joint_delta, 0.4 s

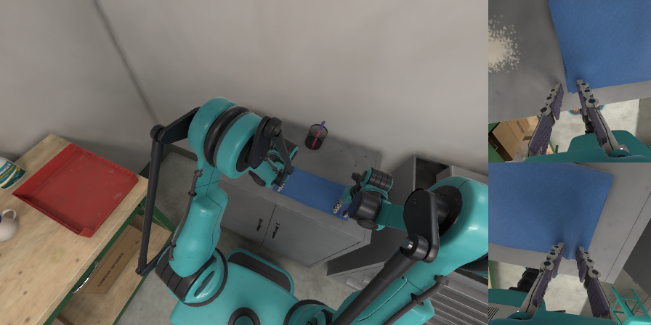R joints 3 31 154 0 90 -3, 458 -195 23, 0 1 -100, 2 -100 -1, 27. L joints -13 31 153 0 90 14, 451 82 23, 0 0 -100, 1 -100 0, 28. Torso joints 223. Camera 37 30 816, 49 23 -84, 43 -90 0

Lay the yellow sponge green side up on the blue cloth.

R505412399498501494519 L505411401499501496520
